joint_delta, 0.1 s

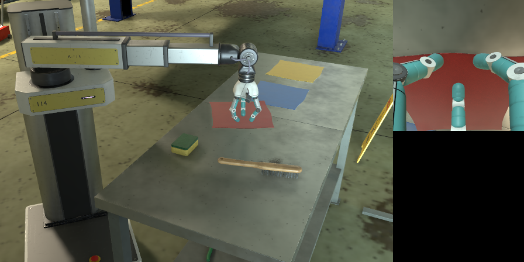R joints -68 123 160 0 -90 -153, 314 673 51, -1 0 -100, -75 -67 0, 43, tips 0 -30 147, 26 15 147, -26 15 147. Torso joints 667. Camera 1637 34 792, -83 28 -48, 32 95 0

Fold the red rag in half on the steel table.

R500500500500500500501t500500500i500500500m500500500 T477
